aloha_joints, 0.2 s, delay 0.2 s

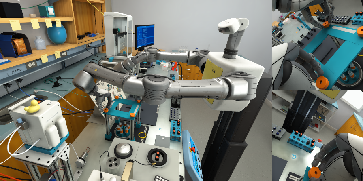R joints 85 30 -69 86 127 -93 -85, 545 12 238, -3 -3 -100, -94 35 2, 20, tips 16 33 133, 25 70 135, 6 70 135, -11 44 69. L joints 86 32 -69 45 125 -94 -89, 737 136 243, 0 1 -100, 52 86 1, 30, tips 15 -27 134, 26 -73 135, 7 -74 135, -11 -46 61. Torso joints 860. Base. Camera 528 829 731, 4 -89 -46, -100 -6 3
[1.502, 0.566, -1.201, 0.786, 2.175, -1.633, -1.562, 0.29, 0.015, -0.027, 0.134, 0.026, -0.073, 0.135, 0.007, -0.074, 0.135, -0.011, -0.046, 0.061, 1.486, 0.531, -1.204, 1.507, 2.219, -1.615, -1.478, 0.20, 0.016, 0.033, 0.133, 0.025, 0.070, 0.135, 0.006, 0.070, 0.135, -0.011, 0.044, 0.069, 0.860, 0.000, 0.000, 0.000]

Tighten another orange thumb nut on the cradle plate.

[1.504, 0.900, -1.410, 1.443, 2.039, -0.903, -0.594, 0.38, 0.014, -0.023, 0.134, 0.026, -0.079, 0.135, 0.007, -0.079, 0.135, -0.011, -0.044, 0.071, 1.467, 0.704, -1.255, 1.726, 2.158, -1.208, -1.004, 0.04, 0.017, 0.054, 0.127, 0.024, 0.060, 0.132, 0.006, 0.059, 0.131, -0.011, 0.044, 0.065, 0.861, 0.000, 0.000, -0.001]
